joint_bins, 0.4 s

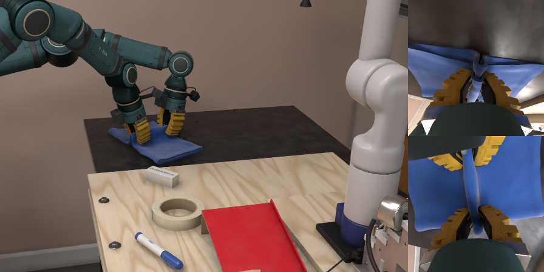R joints -28 53 -5 88 -27 34 23, 610 82 16, 25 11 -96, 38 -92 0, 9. L joints 3 71 24 40 -35 88 -141, 700 118 15, -21 -9 -97, 38 -92 0, 9. Torso joints 130. Camera 366 -1428 629, 26 89 -37, 96 -27 3

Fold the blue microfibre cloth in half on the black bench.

126 119 128 130 130 135 129 23 126 121 129 131 129 134 128 24 128
